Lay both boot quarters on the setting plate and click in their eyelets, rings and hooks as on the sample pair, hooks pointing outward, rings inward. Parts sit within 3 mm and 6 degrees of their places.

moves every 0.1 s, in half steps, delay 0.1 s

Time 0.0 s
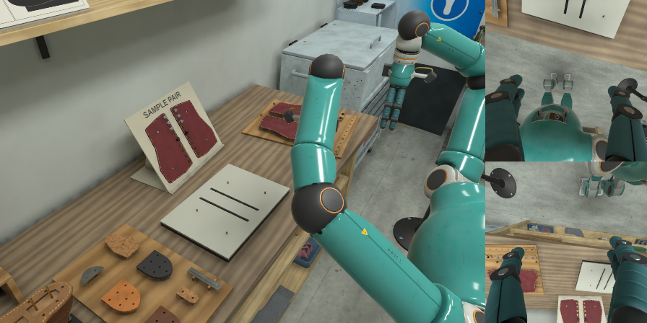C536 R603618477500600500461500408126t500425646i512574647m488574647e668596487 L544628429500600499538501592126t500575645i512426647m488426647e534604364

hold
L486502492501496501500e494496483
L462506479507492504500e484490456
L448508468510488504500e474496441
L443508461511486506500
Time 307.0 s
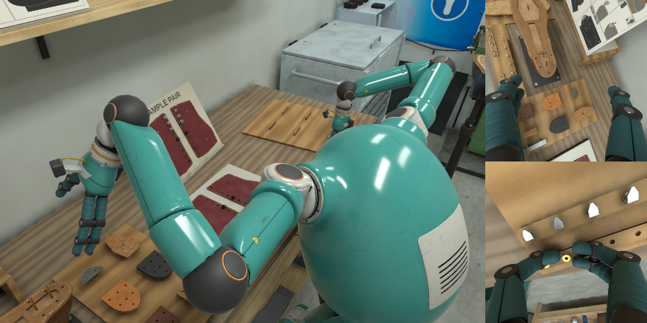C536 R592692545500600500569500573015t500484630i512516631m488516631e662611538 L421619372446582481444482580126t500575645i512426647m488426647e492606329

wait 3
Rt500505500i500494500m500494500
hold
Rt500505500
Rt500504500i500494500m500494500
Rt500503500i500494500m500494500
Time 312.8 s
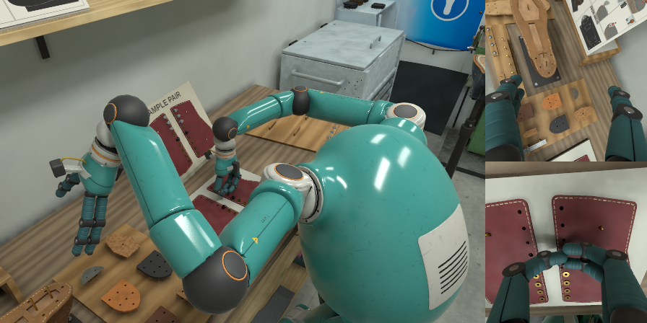C536 R488685471500600499555501583000t500493629i512504630m488504630e546628518 L421619372446582481444482580126t500575645i512426647m488426647e492606329

R526472518500498500500t500491501i500511501m500510501
R544482534500496500500t500486502i500515500m500515500
R561492547i500513500m500513500
R578498556501496498500t500493500
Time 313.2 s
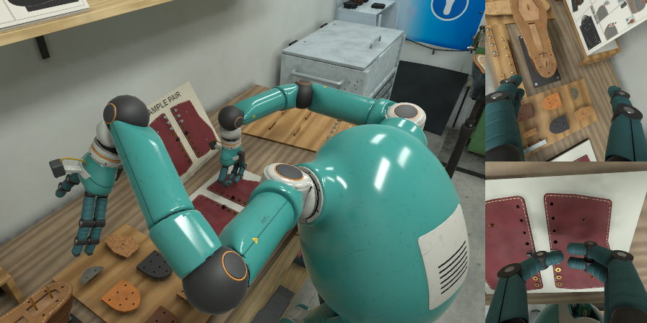C536 R493680475499600500554501584009t500486630i512512631m488512631e550626524 L421619372446582481444481580126t500575645i512426647m488426647e492606329

R586500562501494498500
R589502565501494498500
R588502565501494498500
R586498564e593494560
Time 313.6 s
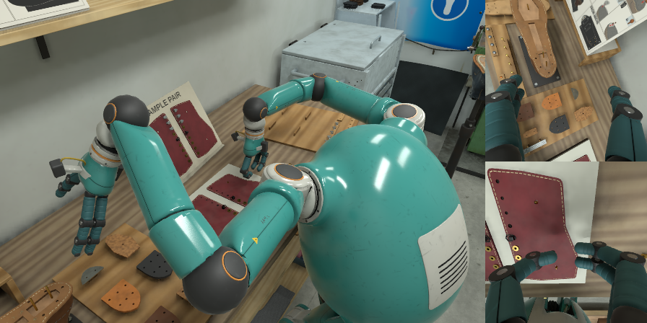C536 R514680490499600500550500586024t500479629i512520630m488520630e570627543 L421619372446582481444481581126t500575645i512426647m488426647e492606329

R586496564500496500500e596490550
R588498563501494498500e603494546
R586502562499494498500e606496537
R576508555499496498500
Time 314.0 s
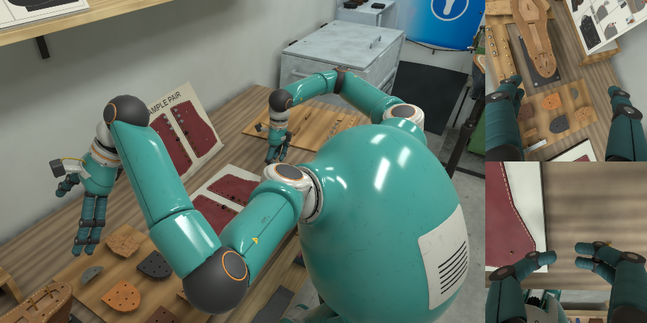C536 R533680503499600500547500588024t500478629i512520630m488520630e593625553 L421619372446582481444481581126t500575645i512426647m488426647e492607329

R562516545501496498500
R541528531
R526532520
R512528510500500500500
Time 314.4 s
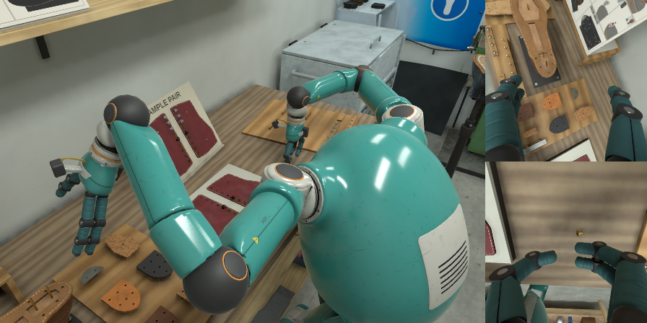C536 R544683511500600500545500589024t500478629i512520630m488520630e605626555 L421619372446582481444481581126t500575645i512426647m488426647e492606329

R503520503
R500514500
R500508500
R500504500
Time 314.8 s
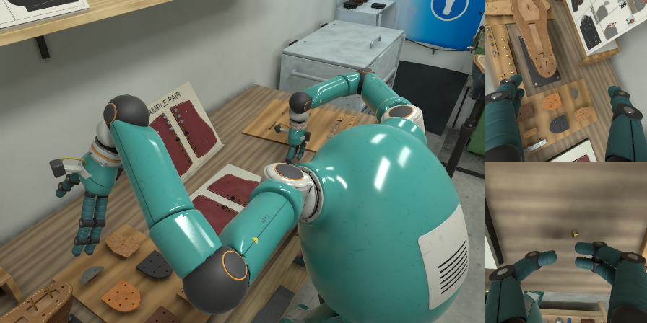C536 R546688513500600500545501589024t500478629i512520630m488520630e608629555 L421619372446582481444481580126t500575645i512426647m488426647e492606329

hold
hold
hold
R493504496
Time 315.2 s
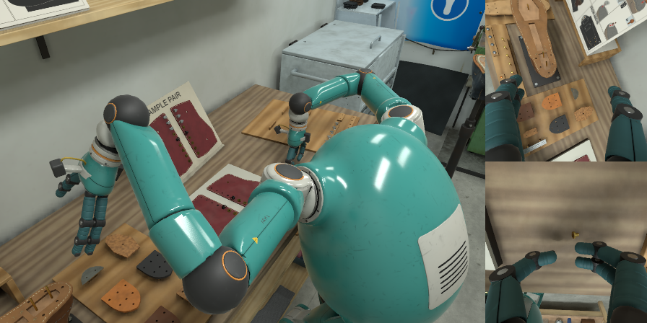C536 R546688513500600500545501589024t500478629i512520630m488520630e608629555 L421619372446582481444482580126t500575645i512426647m488426647e492606329

R486510492
R486514492
R491518495
R497518497
